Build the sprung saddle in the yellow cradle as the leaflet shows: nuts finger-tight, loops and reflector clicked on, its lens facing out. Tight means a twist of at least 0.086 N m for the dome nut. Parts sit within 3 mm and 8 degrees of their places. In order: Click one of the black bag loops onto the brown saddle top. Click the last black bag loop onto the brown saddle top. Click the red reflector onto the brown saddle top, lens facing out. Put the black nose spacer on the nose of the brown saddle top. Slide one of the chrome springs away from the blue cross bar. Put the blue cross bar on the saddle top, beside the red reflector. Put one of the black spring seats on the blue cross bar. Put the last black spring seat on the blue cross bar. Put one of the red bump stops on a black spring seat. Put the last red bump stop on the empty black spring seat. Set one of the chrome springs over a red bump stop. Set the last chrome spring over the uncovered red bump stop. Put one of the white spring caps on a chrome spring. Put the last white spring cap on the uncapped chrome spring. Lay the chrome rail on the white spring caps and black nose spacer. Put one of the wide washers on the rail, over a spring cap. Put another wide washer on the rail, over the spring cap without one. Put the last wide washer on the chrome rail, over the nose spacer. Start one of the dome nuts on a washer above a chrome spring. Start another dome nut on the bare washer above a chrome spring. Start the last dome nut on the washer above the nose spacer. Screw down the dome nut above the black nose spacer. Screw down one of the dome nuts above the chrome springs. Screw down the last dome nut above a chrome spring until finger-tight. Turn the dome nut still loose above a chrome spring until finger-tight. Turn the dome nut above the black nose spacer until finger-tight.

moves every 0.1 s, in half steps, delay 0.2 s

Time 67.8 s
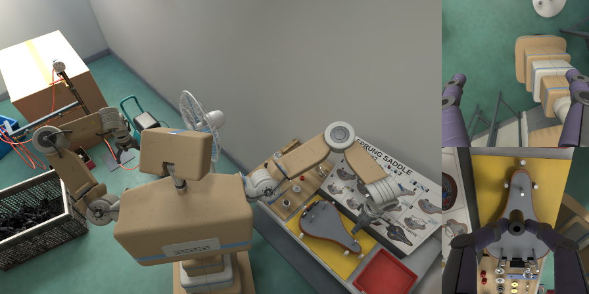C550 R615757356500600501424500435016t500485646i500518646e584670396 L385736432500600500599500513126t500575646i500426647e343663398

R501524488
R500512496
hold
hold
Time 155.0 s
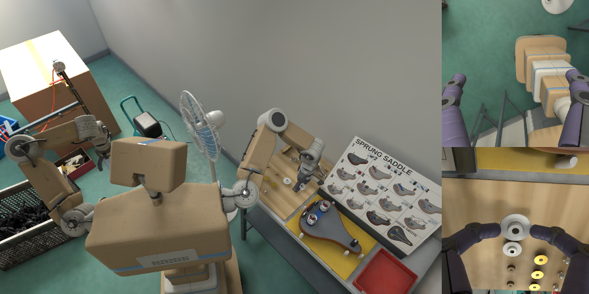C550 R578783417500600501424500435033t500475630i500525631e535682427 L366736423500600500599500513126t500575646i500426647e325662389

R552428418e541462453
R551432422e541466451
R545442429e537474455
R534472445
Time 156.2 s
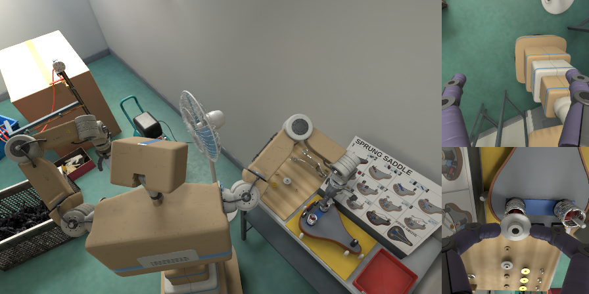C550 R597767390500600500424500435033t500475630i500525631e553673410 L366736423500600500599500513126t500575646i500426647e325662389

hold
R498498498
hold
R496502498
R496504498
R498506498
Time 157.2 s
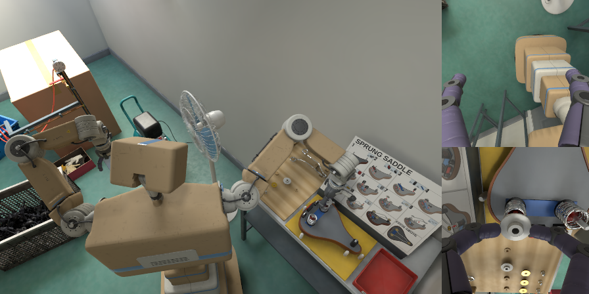C550 R597769390500600500424500435033t500475630i500525631e553674411 L366736423500600500599500513126t500575646i500426647e325662389

R498514498
R498506498
hold
hold
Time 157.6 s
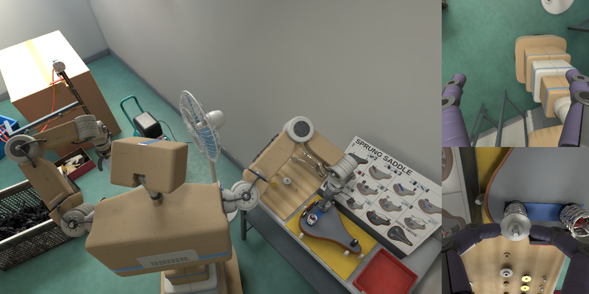C550 R597774390500600500424500435033t500475630i500525631e554677411 L366736423500600500599500513126t500575646i500426647e325662389

hold
Rt500504498i500495498
Rt500499500i500499500
Rt500498500i500502500
Rt500495501i500505500
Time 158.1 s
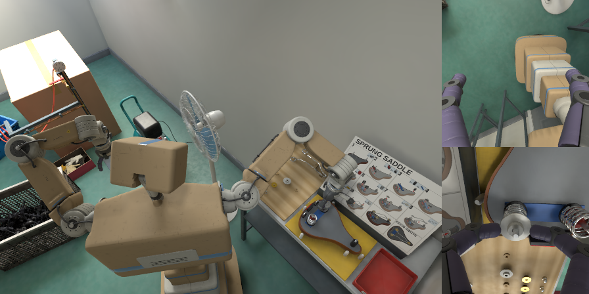C550 R597774390500600500424500435033t500475630i500525631e554677411 L366736423500600500599500513126t500575646i500426647e325662389

Rt500496500
hold
hold
hold
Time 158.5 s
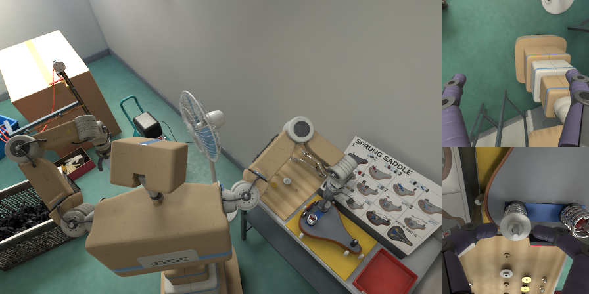C550 R597774390500600500424500435042t500470630i500529631e554677411 L366736423500600500599500513126t500575646i500426647e325662389

R498486498
R496466500
R481462519500498500500t500498500i500501500
R461480547500496500500
R443504574500494500500i500501500
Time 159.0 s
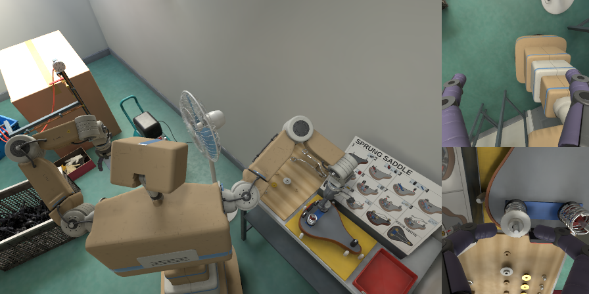C550 R597773390500600500424500435043t500470630i500530631e553675411 L366736423500600500599500513126t500575646i500426647e325662389

R428524595500492500500
R421536604500490502500
R417540606500490502500
R423536600500492500500
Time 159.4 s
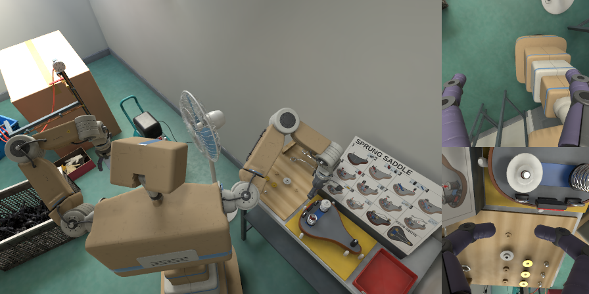C550 R586772405501600500427501431045t500468630i500530631e541674421 L366736423500600500599500513126t500575646i500426647e325662389

R426536595502492500500
R441538576502494500500e455520521
R457546551502496500500e475528516
R476546528
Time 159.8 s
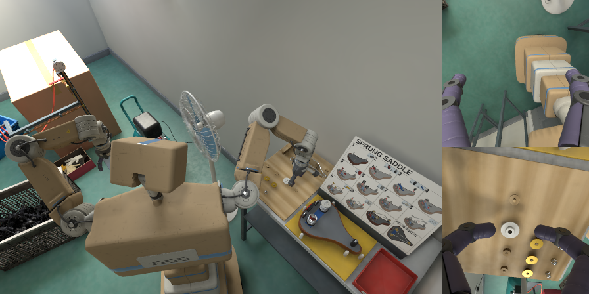C550 R570781427501600500432500427045t500468630i500531631e525679430 L366736423500600500599500513126t500575646i500426647e325662389

R491534511502498500500
R498518502
R500506496
hold
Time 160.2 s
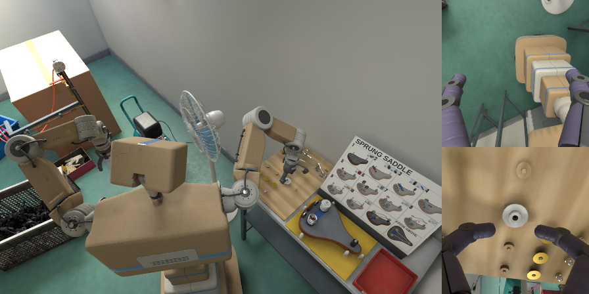C550 R564789435500600500433500426045t500468630i500531631e521685433 L366736423500600500599500513126t500575646i500426647e325662389

R500496498500500500500
hold
hold
R500514498
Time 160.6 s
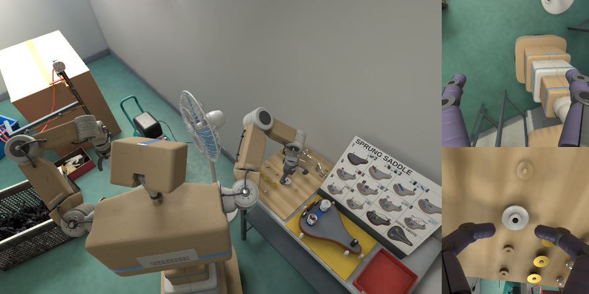C550 R564791435500600500434500425045t500468630i500531631e522685433 L366736423500600500599500513126t500575646i500426647e325662389

R500528498
R498532498
R498524498
R498512496
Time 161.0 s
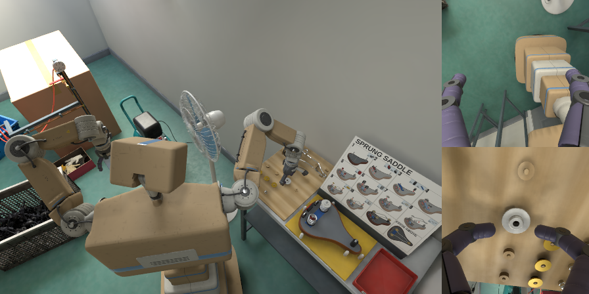C550 R564795435500600500434500425045t500468630i500531631e523688433 L366736423500600500599500513126t500575646i500426647e325663389

hold
hold
R500496498
Rt500503500i500495500
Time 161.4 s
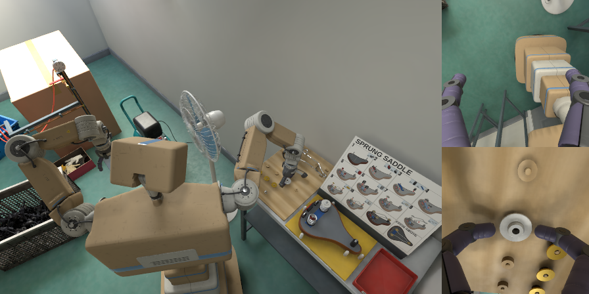C550 R564798435500600500434500425045t500468630i500531631e523691434 L366736423500600500599500513126t500575646i500426647e325662389

hold
Rt500506500i500495500
Rt500506500i500495500
Ri500495500
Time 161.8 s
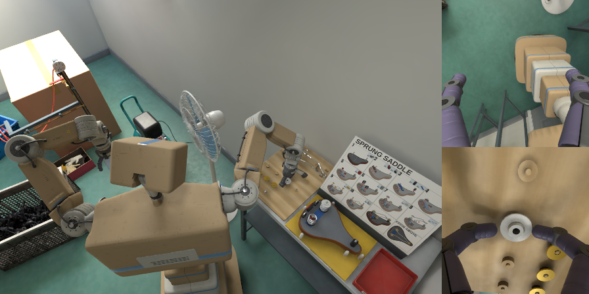C550 R564798435500600500434500425039t500471630i500527631e523691434 L366736423500600500599500513126t500575646i500426647e325662389

Rt500498500i500499500
Rt500500499i500496498
Rt500502498i500495497
Rt500504499i500494498
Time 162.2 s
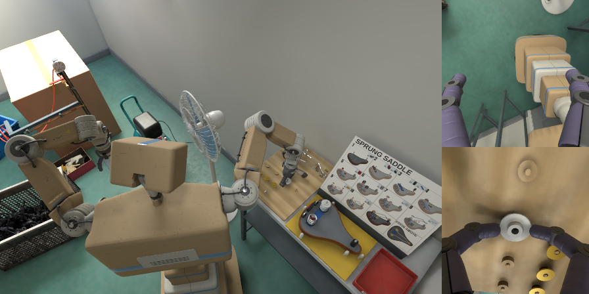C550 R564798435500600500434500425034t500474630i500524631e523691434 L366736423500600500599500513126t500575646i500426647e325662389

R500496498
R500492498t500504499i500493498
R498490498t500504498i500492497
R498490498t500505498i500491497
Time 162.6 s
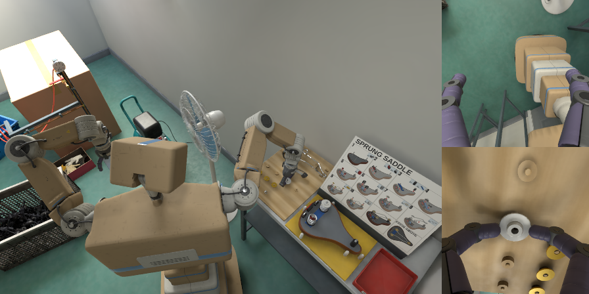C550 R564798435500600500434500425032t500475630i500524630e523691434 L366736423500600500599500513126t500575646i500426647e325662389

R498486498t500506497i500490496
R500486498
hold
hold
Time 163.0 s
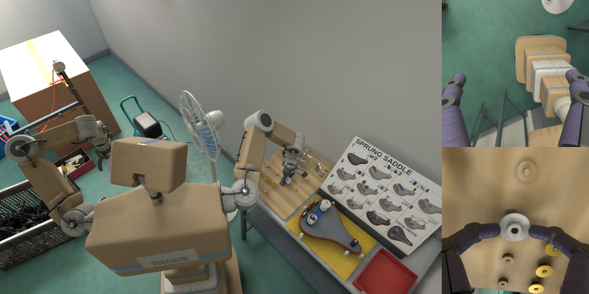C550 R564796435500600500434500425032t500474630i500523631e523690434 L366736423500600500599500513126t500575646i500426647e325662389

Ri500489496
hold
R498486496
R500466494
R504450476500502500500
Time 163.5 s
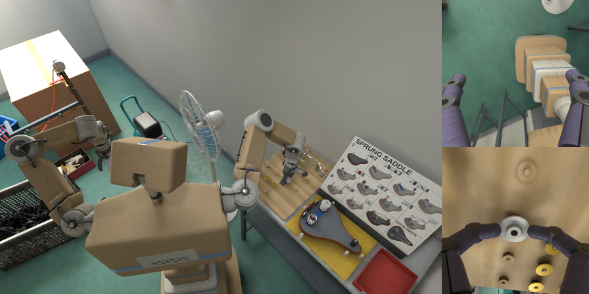C550 R564796435500600500434500425030t500475630i500522630e523689434 L366736423500600500599500513126t500575646i500426647e325662389

R510442449
R517440423500504500500
R523442402500506500500
R526442390500508502500e540458471
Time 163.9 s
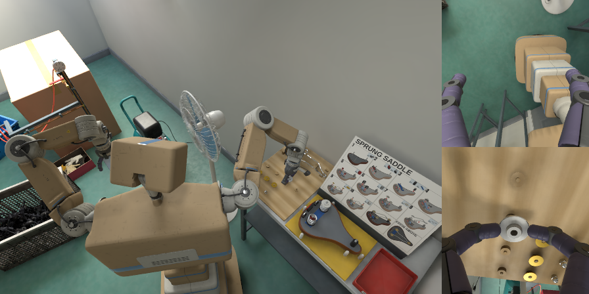C550 R565787430500600500433501426030t500475630i500522630e522682432 L366736423500600500599500513126t500575646i500426647e325662389

R526444386498508502500e548458465
R528444384498508500500
R528442384498506500500
R526444388498506500500
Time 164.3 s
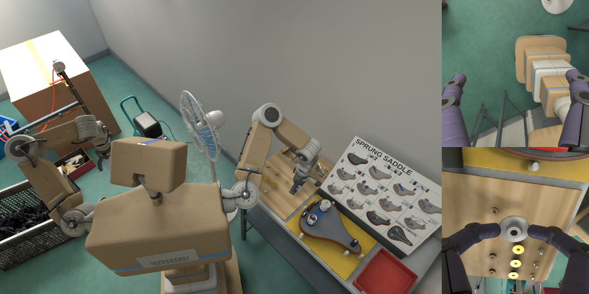C550 R571775408500600501429501429030t500475630i500522630e530673426 L366736423500600500599500513126t500575646i500426647e325662389

R525448392498506500500
R520466408498506502500
R515494429
R511516455500502500500
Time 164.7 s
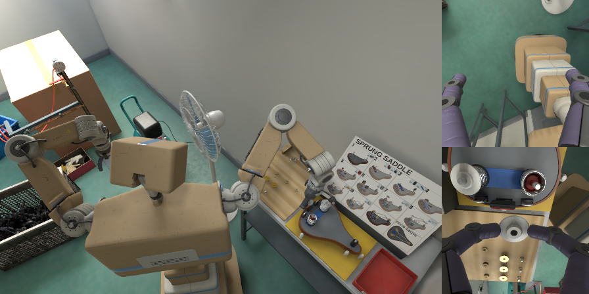C550 R576765387501600501426501432030t500475630i500522630e541667416 L366736423500600500599500513126t500575646i500426647e325662389

R505522480500502498500
R500516494
R498506498
hold
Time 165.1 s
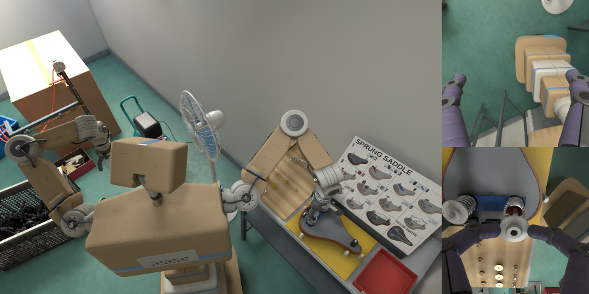C550 R579766375500600501425500434030t500475630i500522630e549668410 L366736423500600500599500513126t500575646i500426647e325662389

hold
hold
R500498496
R500498494
R500496494
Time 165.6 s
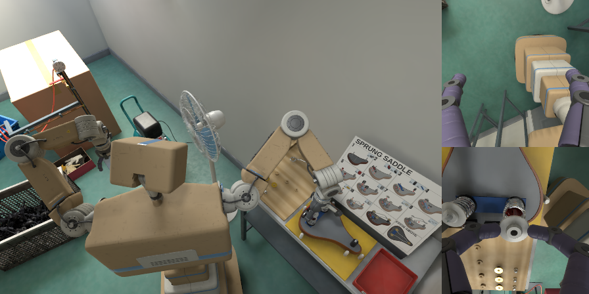C550 R579767375500600500424500435030t500475630i500522631e550669410 L366736423500600500599500513126t500575646i500426647e325662389

R500498494
R500502496
R498504496
R498504498
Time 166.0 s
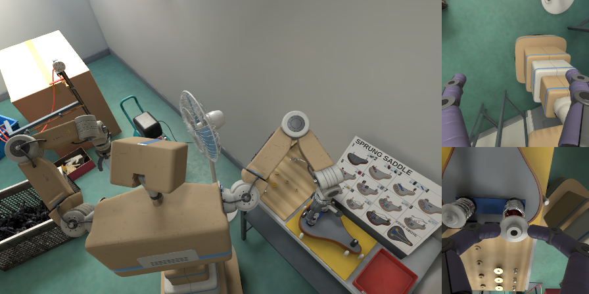C550 R579767374500600500424500435030t500475630i500522631e550669410 L366736423500600500599500513126t500575646i500426647e325662389

R498506498
R498516498
R498524498
R498522498
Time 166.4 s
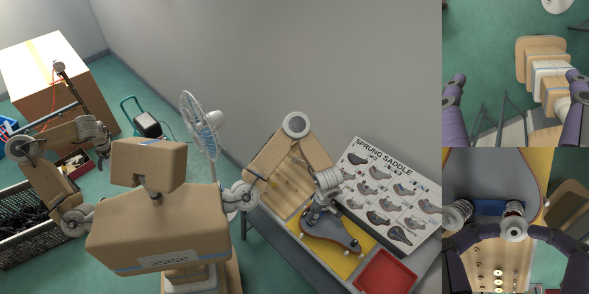C550 R579769374500600500424500435030t500475630i500522631e551670410 L366736423500600500599500513126t500575646i500426647e325662389

R498516498
hold
R498500498
hold
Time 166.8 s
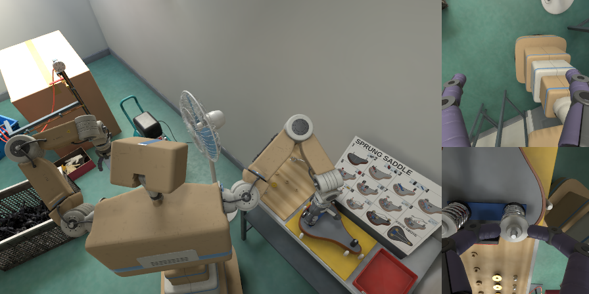C550 R579774374500600500424500435030t500475630i500522631e553673410 L366736423500600500599500513126t500575646i500426647e325662389

hold
Rt500503499i500495498
Rt500501500i500499500
Rt500498500i500502500
